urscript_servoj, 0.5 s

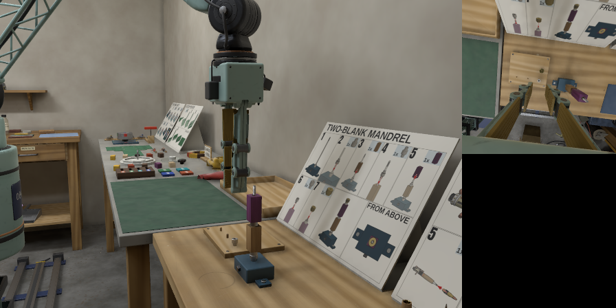R joints 46 48 78 0 53 -46, 671 -660 162, 0 0 -100, 1 -100 0, 38. Torso joints 176. Camera 394 -1458 346, 32 94 -15, 95 -32 0
servoj([0.7978, 0.8431, 1.3635, -0.0066, 0.9336, -0.8069])
rq_move(201)
set_torso([0.176])

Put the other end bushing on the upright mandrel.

servoj([0.7988, 0.9089, 1.3887, -0.0011, 0.8452, -0.8114])
